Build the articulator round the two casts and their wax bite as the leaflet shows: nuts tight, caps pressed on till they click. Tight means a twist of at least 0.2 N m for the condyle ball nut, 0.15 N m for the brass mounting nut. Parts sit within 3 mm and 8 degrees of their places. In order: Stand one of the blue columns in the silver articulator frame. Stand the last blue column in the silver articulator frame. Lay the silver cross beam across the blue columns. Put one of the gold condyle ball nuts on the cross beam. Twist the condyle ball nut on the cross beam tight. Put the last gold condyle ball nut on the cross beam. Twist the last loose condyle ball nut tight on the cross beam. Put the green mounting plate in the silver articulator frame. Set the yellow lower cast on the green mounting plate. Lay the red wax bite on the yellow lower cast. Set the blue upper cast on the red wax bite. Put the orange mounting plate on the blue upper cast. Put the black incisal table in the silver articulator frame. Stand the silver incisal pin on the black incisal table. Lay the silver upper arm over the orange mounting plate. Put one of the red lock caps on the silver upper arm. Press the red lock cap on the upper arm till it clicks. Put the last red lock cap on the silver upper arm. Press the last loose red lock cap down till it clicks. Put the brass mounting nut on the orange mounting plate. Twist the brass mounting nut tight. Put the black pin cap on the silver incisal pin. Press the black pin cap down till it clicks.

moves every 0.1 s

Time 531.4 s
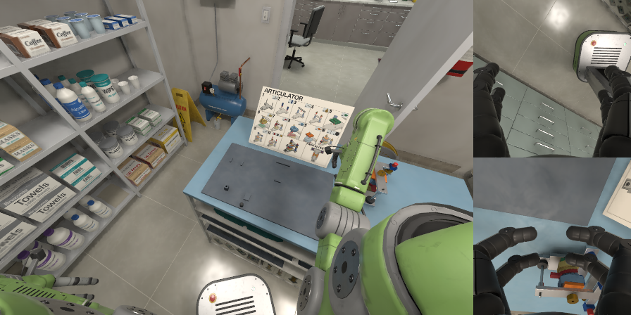C551 R597645346508600500514499599032t519476630i518524630m482524630r482476630e562611284 L376656252500600500599500517126t518574647i518426647m482426647r482574647e446620233 E490550

R445508498499471500500
R445507496500471500500
R445507495500472501500
R446508494499472501500e481499480 Le500501500
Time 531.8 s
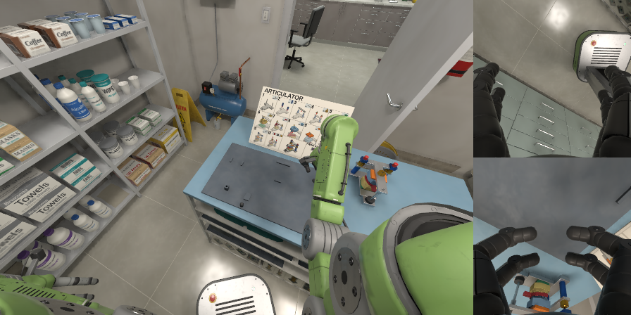C551 R573648345509600503472499596032t519476630i518524630m482524630r482476630e551615276 L376656252500600500598500517126t518574647i518426647m482426647r482574647e446620233 E490550

R446508493499472501500e484502482
R447507491500473501500
R447508490500473501500
R447507490500473501500
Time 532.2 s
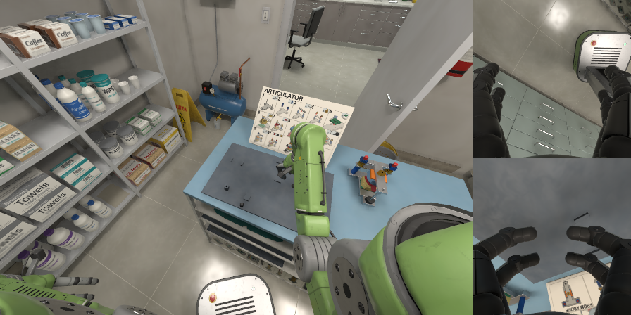C551 R550651342507600506436500577032t519476630i518524630m482524630r482476630e545617268 L376656252500600500599500517126t518574647i518426647m482426647r482574647e446621233 E490550

R447507489500474500500
R447507488500474501500
R448507487500474501500
R448507487500474501500
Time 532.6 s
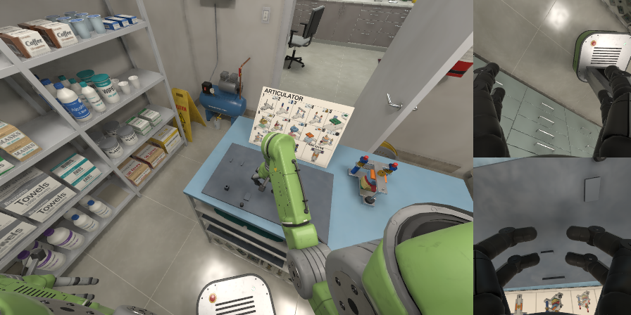C551 R527655337505600508412500547032t519476630i518524630m482524630r482476630e542620263 L376656252500600500599500517126t518574647i518426647m482426647r482574647e446621233 E490550

R448507488499474501500
R450508488500475501500
R453510489500476501500e493503499
R466513492500482501500e495503500
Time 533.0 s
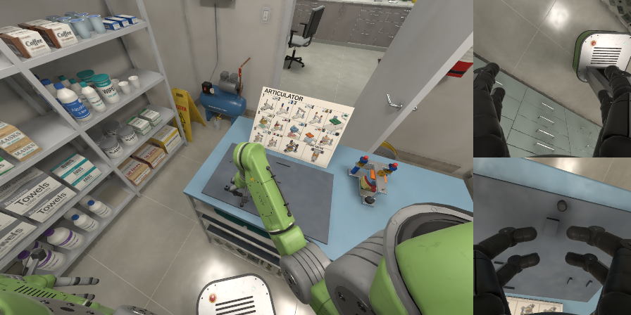C551 R506659332502600509401501512032t519476630i518524630m482524630r482476630e539622262 L376656252500600500599500517126t518574647i518426647m482426647r482574647e446621233 E490550

R480513495500490501500e497505500
R492509497500496501500
hold
hold
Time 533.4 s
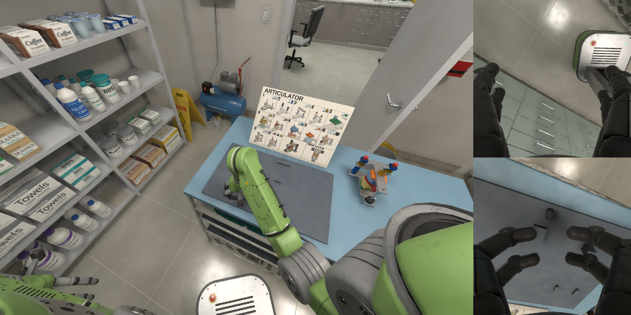C551 R503662332501600509400500507032t519476630i518524630m482524630r482476630e538623262 L376656252500600500599500517126t518574647i518426647m482426647r482574647e446621233 E490550

hold
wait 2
R501500500
R502500500
hold
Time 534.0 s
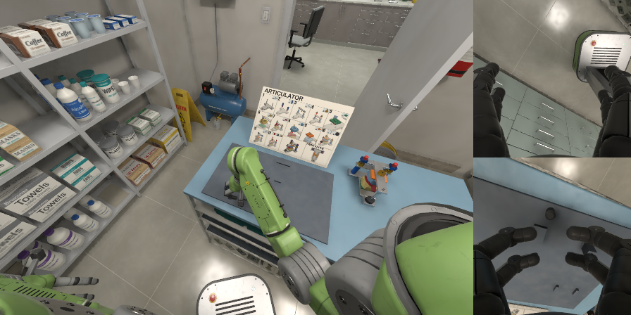C551 R503662332501600509400500507032t519476630i518524630m482524630r482476630e538623262 L376656252500600500599500517126t518574647i518426647m482426647r482574647e446621233 E490550

R501500499
hold
hold
R501509499
R501518499
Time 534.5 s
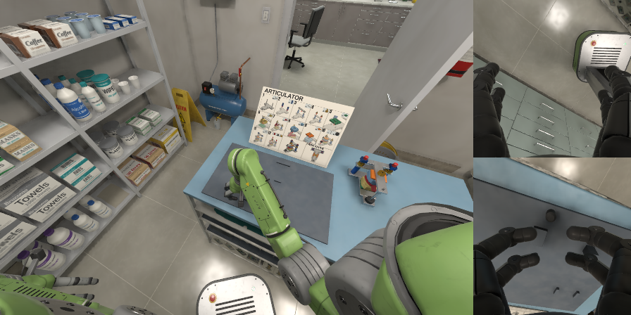C551 R503665332501600508400500507032t519476630i518524630m482524630r482476630e538624262 L376656252500600500599500517126t518574647i518426647m482426647r482574647e446621233 E490550

R502523499
R501523499
R501520499
R501514499
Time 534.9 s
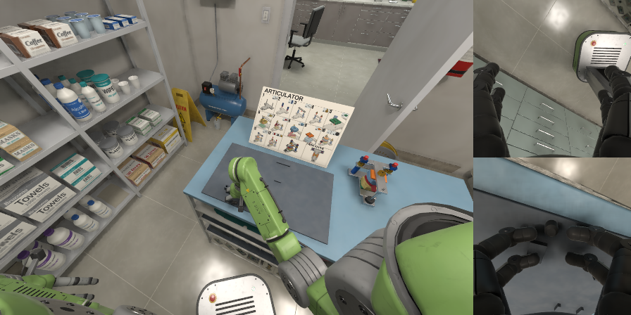C551 R503674331501600508400500507032t519476630i518524630m482524630r482476630e539629260 L376656252500600500599500517126t518574647i518426647m482426647r482574647e446621233 E490550

R501507499
hold
hold
Rt500504500i500498500m500497500r500501501
Rt500506500i500495500m500495500r500504501
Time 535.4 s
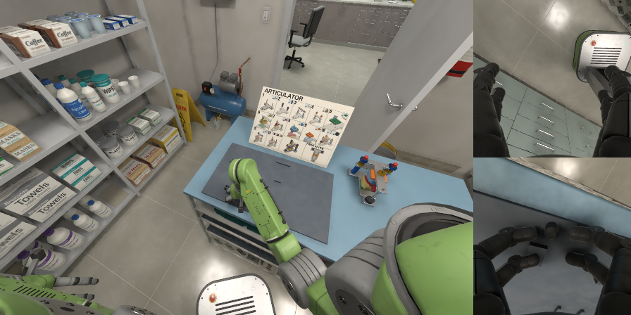C551 R503675332501600509400500507031t519477630i518524630m482524630r482476629e539630260 L376656252500600500599500517126t518574647i518426647m482426647r482574647e446621233 E490550

hold
Ri500495500m500495500
Rt500502500i500495500m500495500r500504501
Ri500495500m500495500
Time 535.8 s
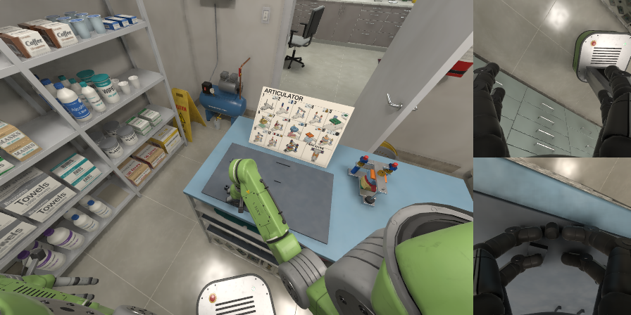C551 R503675332501600509400500507020t519482630i518518630m482518630r482481629e539630260 L376656252500600500599500517126t518574647i518426647m482426647r482574647e446621233 E490550

Rt500502500i500495500m500495500r500503501
Rt500503500i500495500m500495500r500503501
Rt500503500i500495500m500495500r500503501
Rt500499500i500500501m500495500r500503501
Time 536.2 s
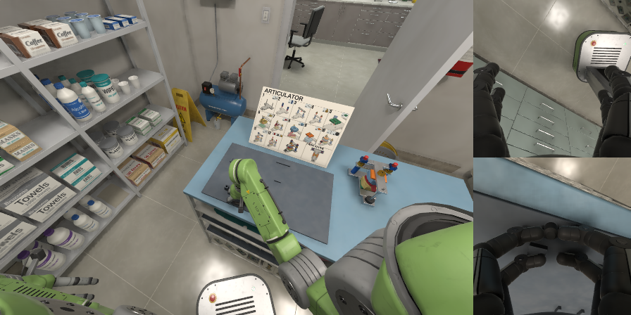C551 R503675332501600509400500507013t519484631i518514631m482512631r482485629e539630260 L376656252500600500599500517126t518574647i518426647m482426647r482574647e446621233 E490550

Ri500501500m500495500r500503502
Rm500495500r500503502
Rm500495500r500504501
Rr500504501
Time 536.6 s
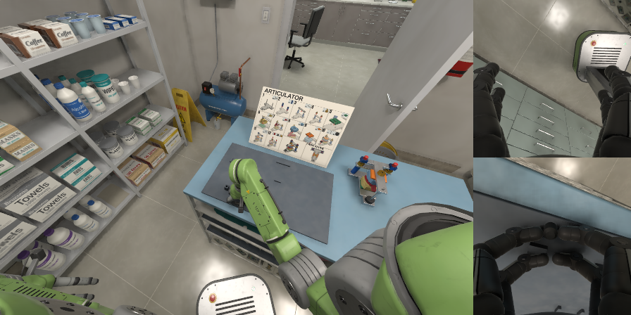C551 R503675332501600509400500507016t519483631i518514631m482507631r482488630e539630260 L376656252500600500599500517126t518574647i518426647m482426647r482574647e446621234 E490550

Rr500504501
Rr500504501
Rr500504501
Rr500504501
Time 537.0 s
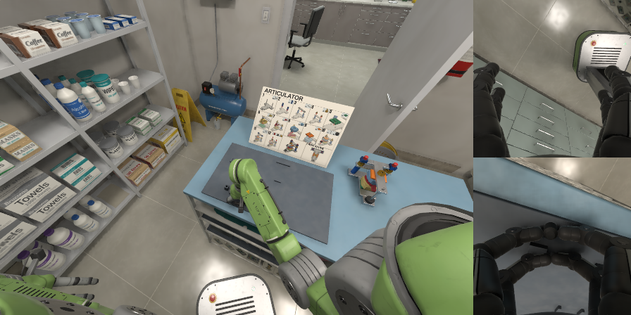C551 R503675332501600509400500507016t519483631i518514631m482505631r482492630e539630260 L376656252500600500599500517126t518574647i518426647m482426647r482574647e446621234 E490550

Rt500503500i500498499m500498499r500501500
Rt500506498i500494497m500494496r500503498
Rt500508497i500491495m500490494r500507496
Rt500507497i500490495m500489494r500508496
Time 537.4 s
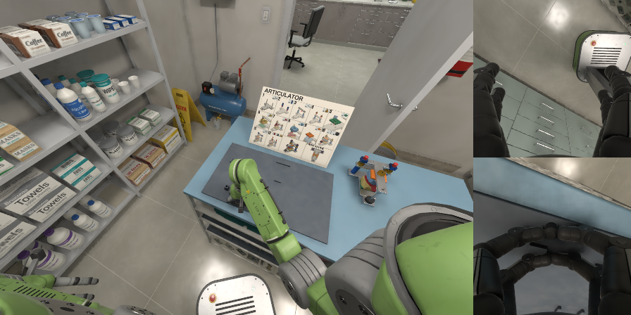C551 R503675332501600509400500507012t519486630i518513630m482505630r482493629e539630260 L376656252500600500599500517126t518574647i518426647m482426647r482574647e446621233 E490550

hold
Rt500506497r500509496
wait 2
R500497499
R500492499
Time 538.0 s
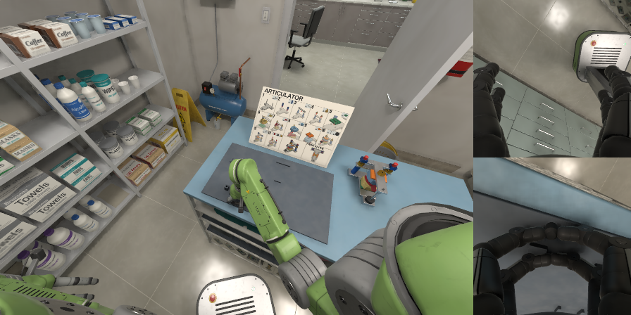C551 R503674331501600509400500507011t519486630i518513630m482504630r482493630e539630260 L376656252500600500599500517126t518574647i518426647m482426647r482574647e446621233 E490550

R501484499
R501478499
R501478499
R501482499
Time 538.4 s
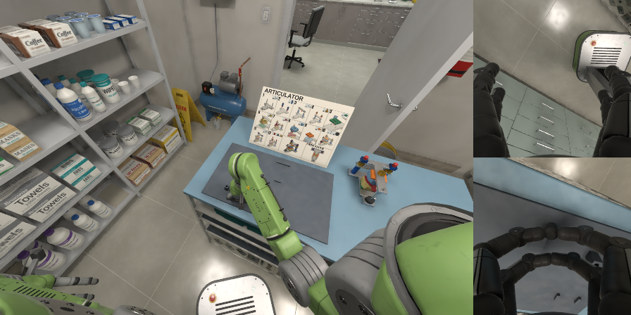C551 R503666331501600509400500507011t519486630i518513630m482504631r482493630e538626261 L376656252500600500599500517126t518574647i518426647m482426647r482574647e446621233 E490550

R501489499
hold
hold
R500500500
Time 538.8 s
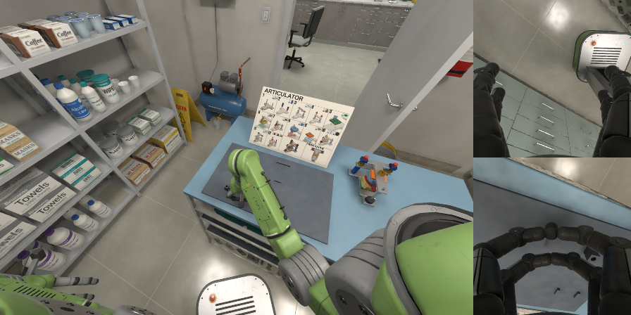C551 R503664331501600509400500507011t519486630i518513630m482504631r482493630e538625261 L376656252500600500599500517126t518574647i518426647m482426647r482574647e446621233 E490550

R501499500
R508492501
R517486502
R532486504
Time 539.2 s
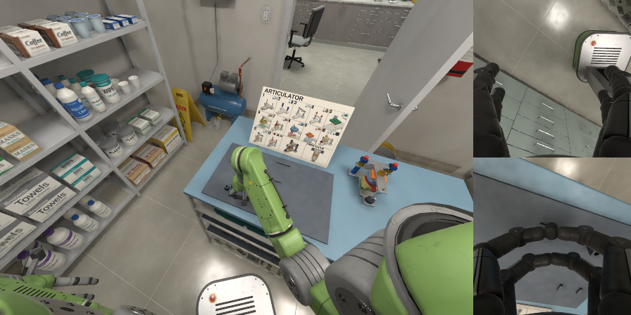C551 R507661332500600509400500507011t519486630i518513630m482504631r482493630e539623261 L376656252500600500599500517126t518574647i518426647m482426647r482574647e446621233 E490550

R547488507
R554490508500501500500
R556491509
R556492509e506497502
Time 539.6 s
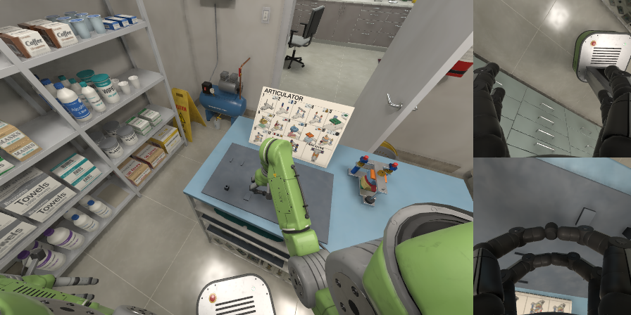C551 R528656336500600509400499507011t519486630i518513630m482504631r482493630e542620259 L376656252500600500599500517126t518574647i518426647m482426647r482574647e446621233 E490550

R555492509e506502507
R555492509e507502509
R556492508501501499500
R557491506
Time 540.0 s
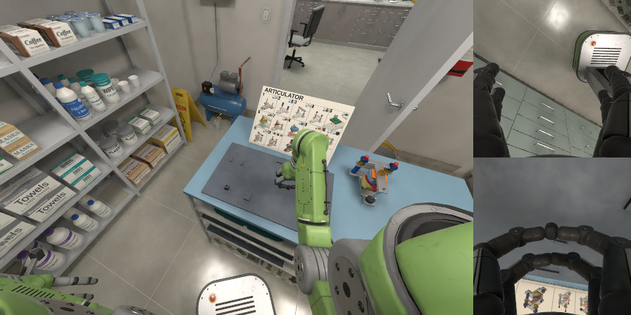C551 R552652340500600510400499508011t519486630i518513630m482504631r482493630e545619263 L376655252500600500598500517126t518574647i518426647m482426647r482574647e446620233 E490550

R556491504
R556491503
R556491502e516495516
R556491501
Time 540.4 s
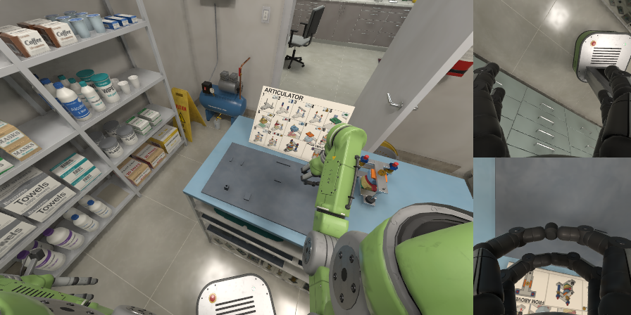C551 R576648341500600510400499508011t519486630i518513630m482504631r482493630e551616269 L376655252500600500599500517126t518574647i518426647m482426647r482574647e446620233 E490550

R556491499
R556491497
R556491495501501499500
R556490494
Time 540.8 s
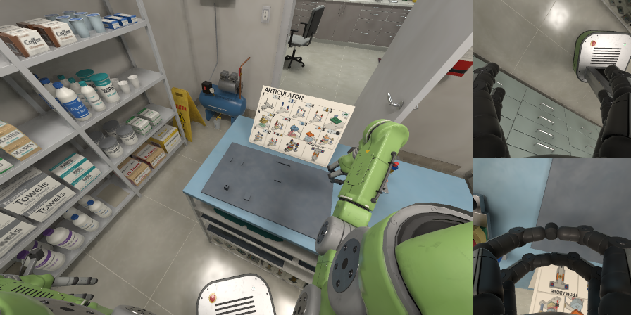C551 R600645340500600510400499509011t519486630i518513630m482504631r482493630e561611275 L376655252500600500599500517126t518574647i518426647m482426647r482574647e445620233 E490550

R556490493
R555491492e528485510
R555491492e529484509
R554493492501501499500
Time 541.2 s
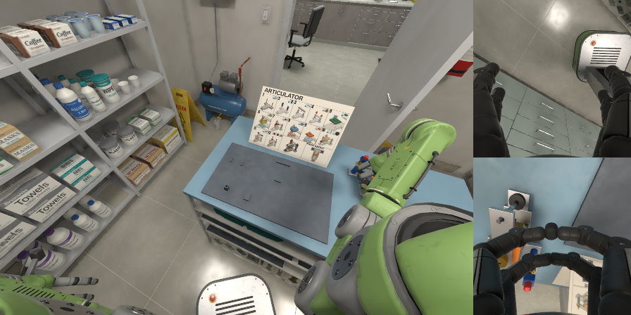C551 R624642337500599510400499509011t519486630i518513630m482504631r482493630e573606280 L376656252500600500599500517126t518574647i518426647m482426647r482574647e445621233 E490550

R549497492
R533505494
R516511497
R505509499
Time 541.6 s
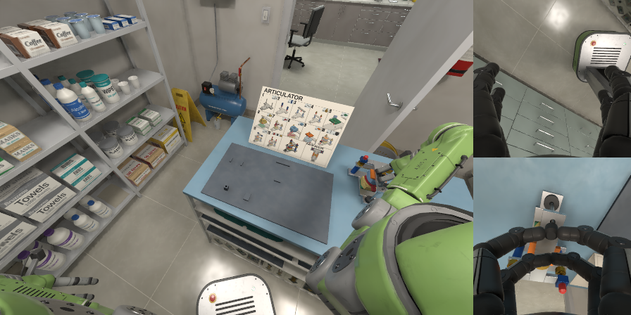C551 R639644335499599510400498509011t519486630i518513630m482504631r482493630e582604282 L376655252500600500599500517126t518574647i518426647m482426647r482574647e445621233 E490550

hold
hold
R498499499500500499500
R499499499
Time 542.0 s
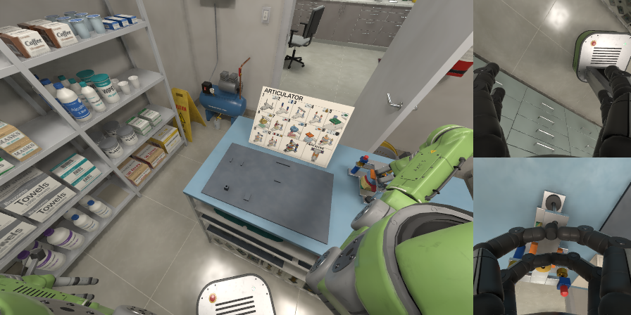C551 R639645335501599511400500510011t519486630i518513630m482504631r482493630e582605282 L376656252500600500599500517126t518574647i518426647m482426647r482574647e445621233 E490550

hold
R497501500
R495503502500500499500
hold
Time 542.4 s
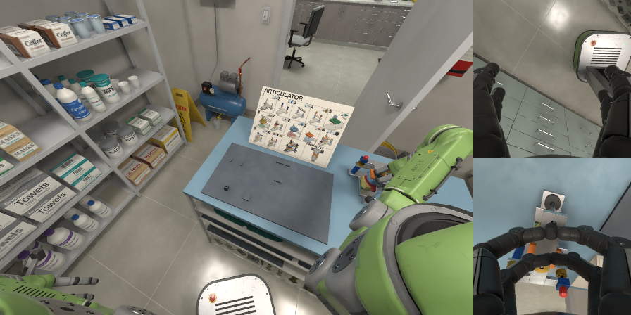C551 R638646336501599510400500510011t519486630i518513630m482504631r482493630e581606282 L376655252500600500599500517126t518574647i518426647m482426647r482574647e445621233 E490550

hold
R499498499
R499499499
hold
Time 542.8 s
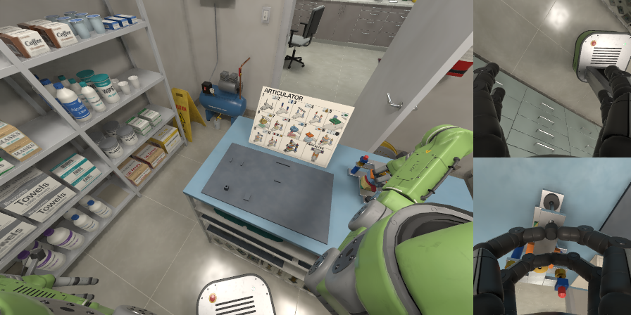C551 R638646336502599510400501510011t519486630i518513630m482504631r482493630e581606282 L376656252500600500599500517126t518574647i518426647m482426647r482574647e445621233 E490550

hold
hold
R498498498
hold
hold
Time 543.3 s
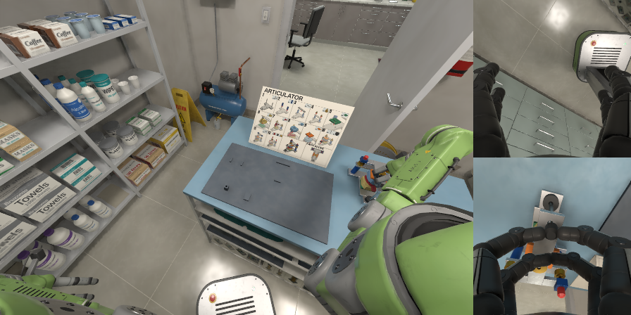C551 R638646336502599510400501510011t519486630i518513630m482504631r482493630e581607282 L376656252500600500599500517126t518574647i518426647m482426647r482574647e445621233 E490550

hold
R500502499
R500504500500501501500
R500506500
R500507499
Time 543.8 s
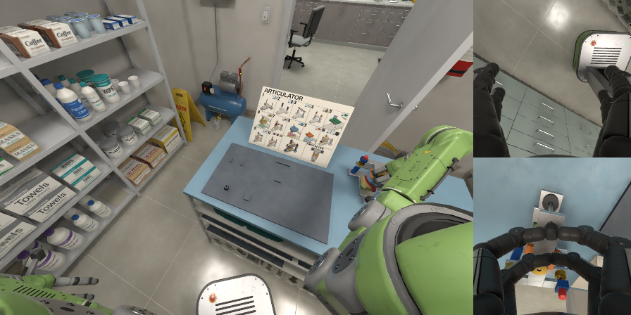C551 R638647336501599510401500511011t519487629i518513630m482504631r482493630e581607282 L376656252500600500599500517126t518574647i518426647m482426647r482574647e445621233 E490550

Rt500506497i500491497
hold
hold
R499500499
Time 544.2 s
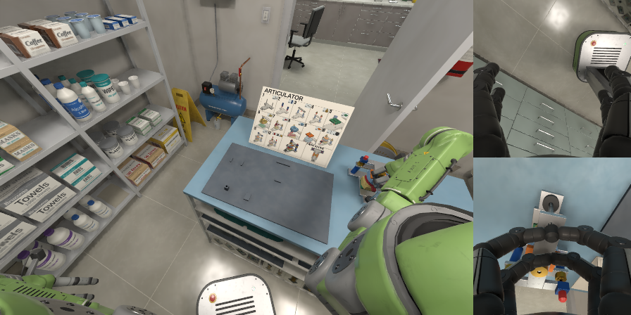C551 R638648336501599510401500510009t519487629i518512630m482504631r482493630e581608282 L376656252500600500599500517126t518574647i518426647m482426647r482574647e446621233 E490550

R499493499
R499490499t500503499i500494497m500493496r500506497
R499490498t500502499i500496498m500495497r500504498
R499493498
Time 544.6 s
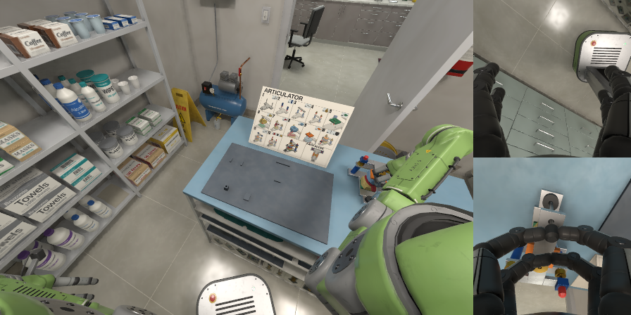C551 R638645336501599510401500510010t519487630i518513631m482504631r482493630e581606282 L376655252500600500599500517126t518574647i518426647m482426647r482574647e445621233 E490550

Rt500502499
R500499499m500495497
hold
R500500499
